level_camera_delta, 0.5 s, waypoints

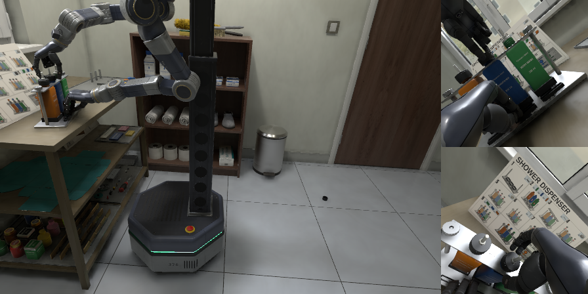R -679 266 1109, 0 100 1, -99 0 -14, 47, tips 14 15 124, 24 77 126, 6 78 125, -10 40 60, -22 40 55. L -617 409 1102, -58 82 0, 82 58 1, 0, tips 11 -48 121, 21 -47 125, 4 -53 127, -12 -47 121, -28 -49 110. Base. Camera 1199, 2 45 89, 100 -5 0

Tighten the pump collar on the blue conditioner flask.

R500500498500500500485t501504500i500496500m500496500r500500506l501499505 L500504500500500499500t504501501i499505498m500506497r500500501l500500500 B501500500
